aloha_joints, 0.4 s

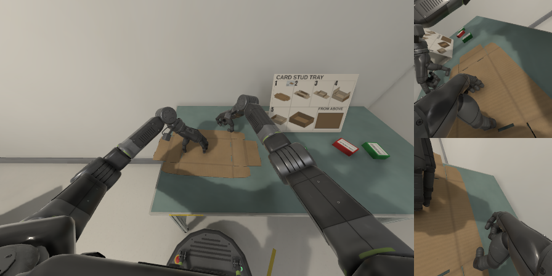R joints 66 -1 -36 35 48 -65 -30, 655 -24 24, -9 -4 -100, 67 74 -8, 29, tips 16 17 107, 16 77 108, 6 44 74, -10 40 66, -22 39 59. L joints 50 29 -45 78 82 -80 -51, 494 119 18, -10 -2 -100, -11 99 -1, 80, tips 15 0 124, 21 -94 126, 4 -94 124, -12 -95 122, -28 -94 107. Torso joints 283. Base. Head 6 46. Camera 96 11 571, 66 8 -75, 11 -99 0
[0.875, 0.501, -0.782, 1.370, 1.428, -1.401, -0.885, 0.83, 0.015, 0.000, 0.124, 0.021, -0.094, 0.126, 0.004, -0.094, 0.124, -0.012, -0.095, 0.122, -0.028, -0.094, 0.107, 1.156, -0.026, -0.620, 0.603, 0.841, -1.139, -0.520, 0.30, 0.016, 0.017, 0.107, 0.016, 0.077, 0.108, 0.006, 0.044, 0.074, -0.010, 0.040, 0.066, -0.022, 0.039, 0.059, 0.283, 0.000, 0.000, 0.000, 0.110, 0.798]

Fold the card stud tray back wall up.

[0.866, 0.493, -0.790, 1.345, 1.418, -1.393, -0.900, 0.83, 0.015, 0.001, 0.124, 0.021, -0.094, 0.126, 0.003, -0.095, 0.126, -0.013, -0.094, 0.122, -0.028, -0.096, 0.107, 1.158, -0.037, -0.620, 0.564, 0.838, -1.113, -0.538, 0.30, 0.016, 0.017, 0.107, 0.016, 0.078, 0.108, 0.006, 0.044, 0.075, -0.010, 0.040, 0.066, -0.021, 0.038, 0.060, 0.282, 0.000, 0.000, 0.000, 0.109, 0.798]
